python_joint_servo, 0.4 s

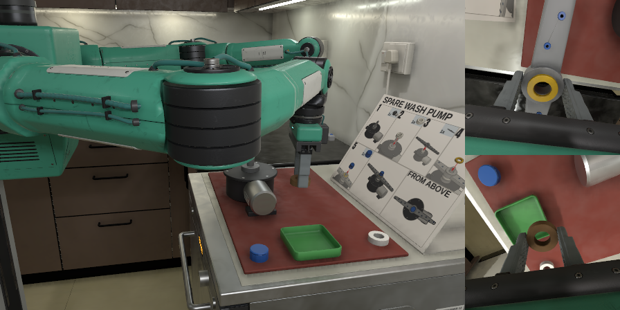R joints 91 45 -89 98 -89 91 -113, 611 -239 146, 0 1 -100, 26 97 1, 40. L joints 92 13 -85 49 -92 96 -56, 779 117 182, 0 0 -100, -100 4 0, 53. Torso joints 629. Base. Camera 298 -899 425, 23 92 -31, 97 -24 1
right.servo_j([1.591, 0.794, -1.553, 1.711, -1.550, 1.595, -1.964])
right.gripper.move(0.040)
left.servo_j([1.612, 0.225, -1.479, 0.859, -1.609, 1.669, -0.982])
left.gripper.move(0.053)
torso.move(0.629)
base.move(0.000, 0.000, 0.000)

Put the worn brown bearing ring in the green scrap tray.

right.servo_j([1.512, 0.870, -1.578, 1.672, -1.615, 1.520, -2.078])
right.gripper.move(0.001)
left.servo_j([1.612, 0.224, -1.479, 0.858, -1.609, 1.670, -0.982])
left.gripper.move(0.043)
